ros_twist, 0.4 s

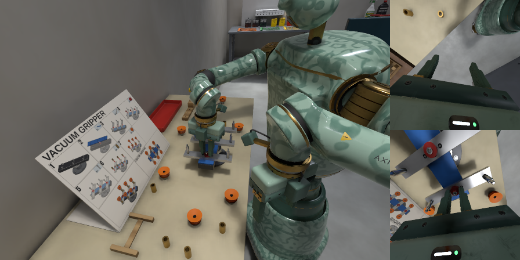R 442 49 105, 1 -1 -100, -77 63 -2, 19. L 361 356 182, 0 -1 -100, -98 -22 0, 74. Base. Camera 545 597 566, -10 -83 -55, -98 17 -7

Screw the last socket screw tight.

right_twist: {linear: {x: 0.000, y: 0.001, z: 0.002}, angular: {x: 0.00, y: 0.01, z: 1.04}}
right_gripper: {position: 0.019}
left_twist: {linear: {x: 0.000, y: 0.000, z: 0.000}, angular: {x: 0.00, y: 0.00, z: 0.00}}
left_gripper: {position: 0.074}
cmd_vel: {linear: {x: 0.000, y: 0.000}, angular: {z: 0.000}}
